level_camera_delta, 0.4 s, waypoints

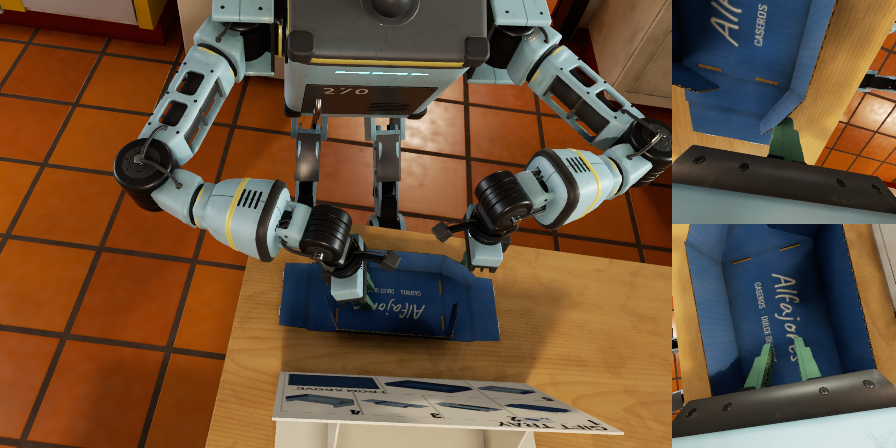R 136 925 486, 43 90 -2, -4 0 -100, 30. L 325 911 549, -1 100 0, 4 0 100, 0. Base. Camera 942, 7 82 57, 100 -9 0

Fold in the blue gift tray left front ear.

R500512500501500501501 L482504476500500500501 B500500500
